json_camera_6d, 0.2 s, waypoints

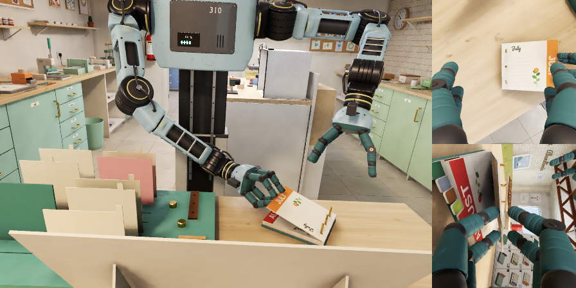R 156 136 776, 73 36 -58, 14 -91 -40, 9, tips 19 -13 130, 19 13 131, -19 12 130, -19 -12 131. L 295 46 691, -27 96 -4, -84 -21 50, 112, tips 18 66 131, 19 -66 131, -19 -66 131, -19 66 131. Base. Camera 441, 4 -94 -33
{"right": {"position": [0.156, 0.136, 0.776], "rotation": [0.670, -0.209, 0.712, 0.137, -0.908, -0.395], "gripper": 0.009, "thumb": [0.019, -0.013, 0.130], "index": [0.019, 0.013, 0.131], "middle": [-0.019, 0.012, 0.130], "ring": [-0.019, -0.012, 0.131]}, "left": {"position": [0.295, 0.046, 0.691], "rotation": [-0.470, -0.165, -0.867, -0.841, -0.214, 0.497], "gripper": 0.112, "thumb": [0.018, 0.066, 0.131], "index": [0.019, -0.066, 0.131], "middle": [-0.019, -0.066, 0.131], "ring": [-0.019, 0.066, 0.131]}, "base": [0.000, 0.000, 0.000]}

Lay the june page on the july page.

{"right": {"position": [0.156, 0.136, 0.776], "rotation": [0.670, -0.209, 0.712, 0.136, -0.908, -0.395], "gripper": 0.013, "thumb": [0.019, -0.014, 0.131], "index": [0.019, 0.015, 0.130], "middle": [-0.019, 0.015, 0.131], "ring": [-0.019, -0.015, 0.131]}, "left": {"position": [0.295, 0.046, 0.691], "rotation": [-0.471, -0.164, -0.867, -0.841, -0.214, 0.497], "gripper": 0.112, "thumb": [0.018, 0.066, 0.132], "index": [0.019, -0.066, 0.131], "middle": [-0.019, -0.066, 0.131], "ring": [-0.019, 0.066, 0.131]}, "base": [0.000, 0.000, 0.000]}
